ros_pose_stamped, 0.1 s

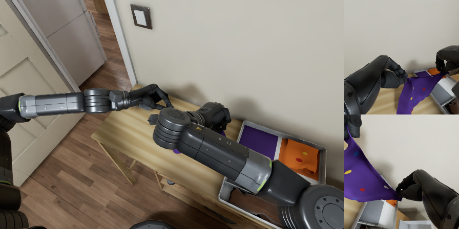R 506 -84 1115, 21 -47 -86, 97 -1 24, 0, tips 14 42 126, 24 53 126, 4 52 128, -11 43 56, -22 41 51. L 508 95 1113, 15 -75 -64, -97 2 -25, 0, tips 15 -41 125, 24 -51 126, 7 -47 125, -10 -43 56, -22 -41 51. Base. Camera 182 -123 1613, 50 31 -81, 47 -88 -5
right_pose: {position: {x: 0.5062, y: -0.0840, z: 1.1152}, orientation: {x: 0.706, y: 0.656, z: -0.088, w: 0.253}}
right_gripper: {position: 0.0000}
right_thumb: {thumb_x: 0.0138, thumb_y: 0.0417, thumb_z: 0.1258}
right_index: {index_x: 0.0236, index_y: 0.0527, index_z: 0.1259}
right_middle: {middle_x: 0.0037, middle_y: 0.0517, middle_z: 0.1279}
right_ring: {ring_x: -0.0105, ring_y: 0.0430, ring_z: 0.0558}
right_little: {little_x: -0.0219, little_y: 0.0415, little_z: 0.0507}
left_pose: {position: {x: 0.5081, y: 0.0948, z: 1.1130}, orientation: {x: 0.599, y: -0.681, z: 0.366, w: 0.211}}
left_gripper: {position: 0.0000}
left_thumb: {thumb_x: 0.0151, thumb_y: -0.0406, thumb_z: 0.1252}
left_index: {index_x: 0.0240, index_y: -0.0505, index_z: 0.1258}
left_middle: {middle_x: 0.0070, middle_y: -0.0467, middle_z: 0.1246}
left_ring: {ring_x: -0.0099, ring_y: -0.0429, ring_z: 0.0558}
left_little: {little_x: -0.0217, little_y: -0.0414, little_z: 0.0508}
base: {forward: 0.0000, left: 0.0000, turn_left: 0.000}

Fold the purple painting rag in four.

right_pose: {position: {x: 0.5062, y: -0.0841, z: 1.1152}, orientation: {x: 0.706, y: 0.656, z: -0.088, w: 0.253}}
right_thumb: {thumb_x: 0.0168, thumb_y: 0.0627, thumb_z: 0.1187}
right_index: {index_x: 0.0215, index_y: 0.0440, index_z: 0.1226}
right_middle: {middle_x: 0.0048, middle_y: 0.0395, middle_z: 0.1217}
right_ring: {ring_x: -0.0107, ring_y: 0.0433, ring_z: 0.0556}
right_little: {little_x: -0.0214, little_y: 0.0415, little_z: 0.0507}
left_pose: {position: {x: 0.5080, y: 0.0948, z: 1.1131}, orientation: {x: 0.599, y: -0.681, z: 0.366, w: 0.211}}
left_thumb: {thumb_x: 0.0162, thumb_y: -0.0582, thumb_z: 0.1187}
left_index: {index_x: 0.0210, index_y: -0.0408, index_z: 0.1220}
left_middle: {middle_x: 0.0057, middle_y: -0.0410, middle_z: 0.1213}
left_ring: {ring_x: -0.0103, ring_y: -0.0425, ring_z: 0.0558}
left_little: {little_x: -0.0212, little_y: -0.0412, little_z: 0.0509}
